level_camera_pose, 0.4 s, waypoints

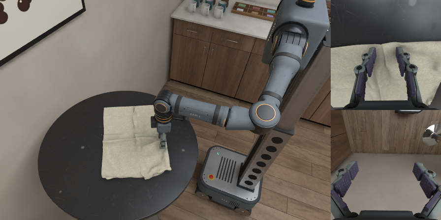R 371 490 1386, 0 100 0, -38 0 -93, 106. L 28 808 588, 0 100 0, 10 0 -100, 42. Camera 1908, 4 73 69, 100 -5 0
R593623597500600500462500407106 L507702397500600500510500400042

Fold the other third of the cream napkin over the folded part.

L507704397500600500510500400075
